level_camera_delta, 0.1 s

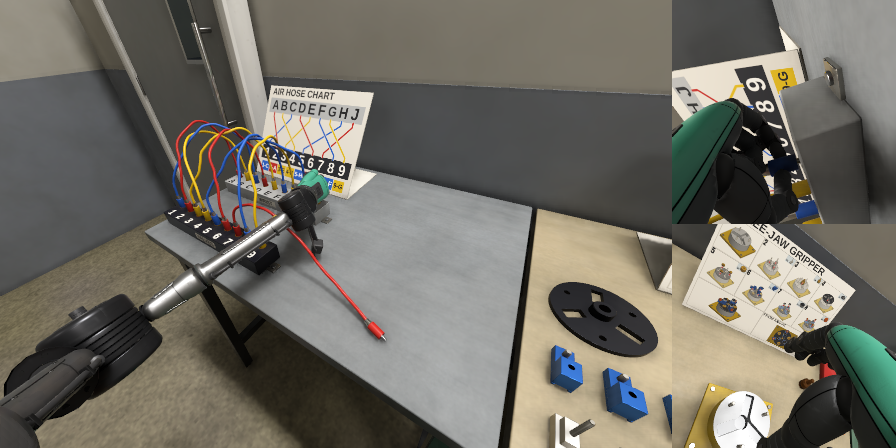R 536 66 -24, 0 100 1, 71 -1 70, 96, tips 15 -12 123, 21 106 124, 4 106 125, -13 107 122, -28 104 102. L -111 356 615, -54 37 75, -79 8 -61, 1, tips 15 -35 105, 18 -58 108, 6 -45 63, -10 -43 55, -22 -42 51. Base. Head 15 26. Camera 413, -3 61 79, 100 6 0

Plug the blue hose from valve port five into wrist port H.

R499500502500500500500 L496513500499500501499t505479487i505522485m500500500r500500500l500500500 B500500500 E500500
